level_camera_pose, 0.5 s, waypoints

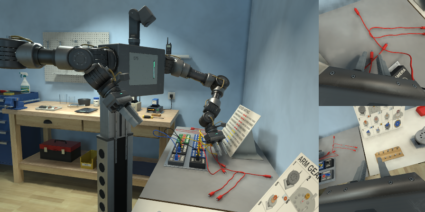R -72 181 749, 68 70 -21, -28 -1 -96, 32. L 354 443 1157, 34 76 -55, -85 0 -53, 29. Base. Camera 513, 1 16 99, 100 -3 0
R482545437568570479472499404032 L589611539534576445415500447029 B500500500

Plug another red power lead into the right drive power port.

L589617536540577450422500437022
